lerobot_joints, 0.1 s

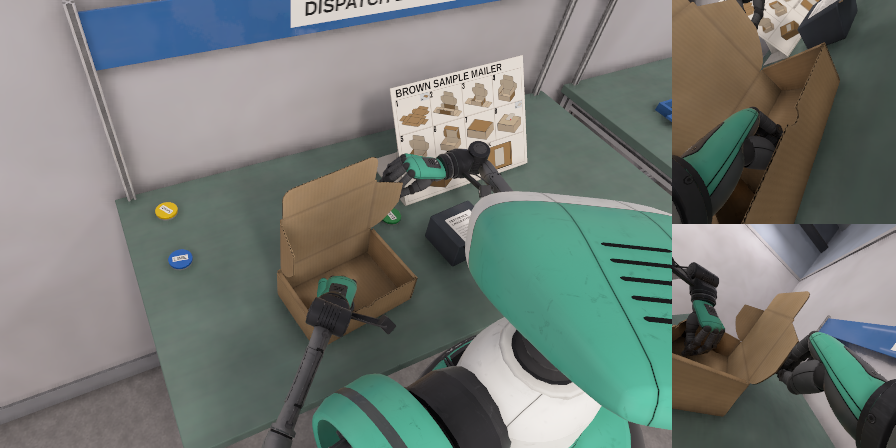R joints 27 35 -5 74 116 -81 -80, 515 -221 1026, 19 70 -69, 18 66 73, 0, tips 14 47 122, 23 50 126, 5 50 125, -13 51 122, -28 53 109. L joints 16 27 -46 119 21 -61 11, 386 -22 896, 11 -10 -99, -71 69 -15, 0, tips 14 -48 122, 23 -48 125, 4 -48 124, -13 -51 122, -28 -53 110. Torso joints 341. Base. Camera -67 371 1834, 53 -41 -74, -55 -83 7
{"right_j1.pos": 27.5, "right_j2.pos": 34.9, "right_j3.pos": -5.4, "right_j4.pos": 73.6, "right_j5.pos": 116.4, "right_j6.pos": -81.3, "right_j7.pos": -80.2, "right_grip.pos": 0, "right_thumb_x.pos": 14.5, "right_thumb_y.pos": 47.5, "right_thumb_z.pos": 121.8, "right_index_x.pos": 22.7, "right_index_y.pos": 50.3, "right_index_z.pos": 125.5, "right_middle_x.pos": 5.2, "right_middle_y.pos": 49.7, "right_middle_z.pos": 124.8, "right_ring_x.pos": -12.7, "right_ring_y.pos": 50.6, "right_ring_z.pos": 121.6, "right_little_x.pos": -27.9, "right_little_y.pos": 53.4, "right_little_z.pos": 109.3, "left_j1.pos": 15.8, "left_j2.pos": 26.9, "left_j3.pos": -46.2, "left_j4.pos": 118.6, "left_j5.pos": 21.2, "left_j6.pos": -61.4, "left_j7.pos": 11.4, "left_grip.pos": 0, "left_thumb_x.pos": 13.9, "left_thumb_y.pos": -48.4, "left_thumb_z.pos": 121.7, "left_index_x.pos": 22.9, "left_index_y.pos": -48.4, "left_index_z.pos": 124.7, "left_middle_x.pos": 4.2, "left_middle_y.pos": -48.4, "left_middle_z.pos": 124.0, "left_ring_x.pos": -12.5, "left_ring_y.pos": -50.7, "left_ring_z.pos": 121.5, "left_little_x.pos": -28.0, "left_little_y.pos": -52.8, "left_little_z.pos": 109.6, "t1.pos": 341.2, "forward.pos": 0.0, "left.pos": 0.0, "turn_left.pos": 0.0}

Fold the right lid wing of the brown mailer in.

{"right_j1.pos": 23.7, "right_j2.pos": 35.7, "right_j3.pos": -3.8, "right_j4.pos": 77.9, "right_j5.pos": 116.8, "right_j6.pos": -79.9, "right_j7.pos": -79.2, "right_grip.pos": 0, "right_thumb_x.pos": 18.4, "right_thumb_y.pos": 70.0, "right_thumb_z.pos": 109.4, "right_index_x.pos": 19.2, "right_index_y.pos": 33.5, "right_index_z.pos": 117.7, "right_middle_x.pos": 5.2, "right_middle_y.pos": 42.6, "right_middle_z.pos": 121.0, "right_ring_x.pos": -12.7, "right_ring_y.pos": 50.6, "right_ring_z.pos": 121.6, "right_little_x.pos": -27.8, "right_little_y.pos": 53.9, "right_little_z.pos": 109.3, "left_j1.pos": 15.4, "left_j2.pos": 26.8, "left_j3.pos": -46.9, "left_j4.pos": 117.0, "left_j5.pos": 21.0, "left_j6.pos": -60.8, "left_j7.pos": 11.0, "left_grip.pos": 0, "left_thumb_x.pos": 19.0, "left_thumb_y.pos": -70.7, "left_thumb_z.pos": 110.1, "left_index_x.pos": 19.0, "left_index_y.pos": -34.0, "left_index_z.pos": 117.4, "left_middle_x.pos": 4.8, "left_middle_y.pos": -42.0, "left_middle_z.pos": 121.3, "left_ring_x.pos": -12.5, "left_ring_y.pos": -50.6, "left_ring_z.pos": 121.5, "left_little_x.pos": -28.0, "left_little_y.pos": -52.7, "left_little_z.pos": 109.6, "t1.pos": 340.6, "forward.pos": -0.1, "left.pos": 0.0, "turn_left.pos": 0.0}
